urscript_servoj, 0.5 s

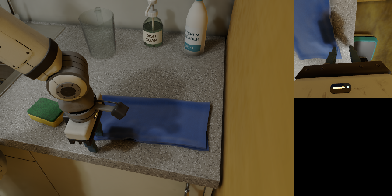R joints -33 22 123 10 33 21, 416 259 936, -1 10 -99, 7 -99 -10, 36. Torso joints 512. Camera 648 -57 1429, -20 69 -70, 97 24 -5
servoj([-0.5829, 0.3822, 2.1439, 0.1659, 0.5754, 0.3709])
rq_move(171)
set_torso([0.512])

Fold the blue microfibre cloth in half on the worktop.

servoj([-0.5601, 0.2011, 2.0720, 0.1031, 0.8338, 0.4177])
rq_move(111)
